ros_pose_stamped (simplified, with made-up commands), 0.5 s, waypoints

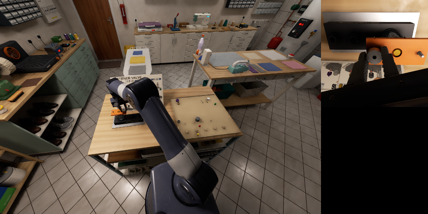R 561 339 146, -1 0 -100, -30 95 0, 25. Base. Head -8 49. Camera 19 144 754, 65 -10 -75, -15 -99 0
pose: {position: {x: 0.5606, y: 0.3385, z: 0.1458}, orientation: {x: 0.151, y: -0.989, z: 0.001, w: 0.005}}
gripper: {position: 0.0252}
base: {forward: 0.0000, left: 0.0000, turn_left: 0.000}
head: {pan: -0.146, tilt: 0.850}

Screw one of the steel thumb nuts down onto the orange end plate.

pose: {position: {x: 0.5613, y: 0.3384, z: 0.1458}, orientation: {x: -0.274, y: -0.962, z: 0.000, w: 0.004}}
gripper: {position: 0.0145}
head: {pan: -0.148, tilt: 0.850}
